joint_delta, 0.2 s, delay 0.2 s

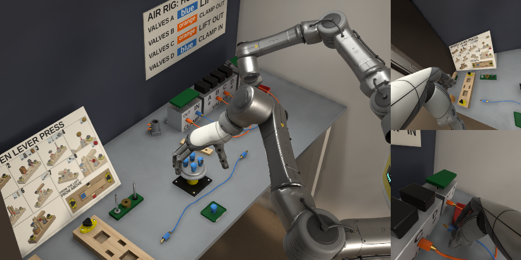R joints 49 96 -77 78 -111 75 -37, 440 -764 50, 25 -16 -96, -68 -73 -5, 0, tips 18 40 123, 19 63 124, 7 48 70, -11 46 62. L joints 92 33 -59 100 62 -99 80, 674 -31 355, 0 0 -100, -100 0 0, 104, tips 9 10 133, 25 -112 135, 6 -113 135, -11 -113 131. Torso joints 730. Base. Camera 775 931 1276, -6 -76 -64, -100 6 3

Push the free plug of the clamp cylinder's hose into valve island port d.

R506480505451502499469501t500505498i501496498m500499501r500500501 L500500500501500500500500
